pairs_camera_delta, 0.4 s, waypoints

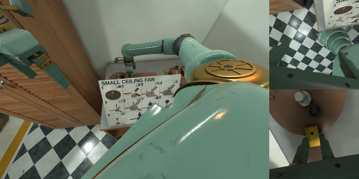R -39 -106 697, 0 58 81, -9 -81 58, 25. L -248 -32 253, 0 58 81, 96 24 -17, 110. Base. Head -46 54. Camera 1396, 0 -58 -81

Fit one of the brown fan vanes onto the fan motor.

R: position x=+0 y=+5 z=+8 rotation rx=-0.1 ry=+0.1 rz=-0.2 grip=-10 | L: position x=+0 y=+0 z=+0 | base forward=+0 left=+0 turn_left=+0.0
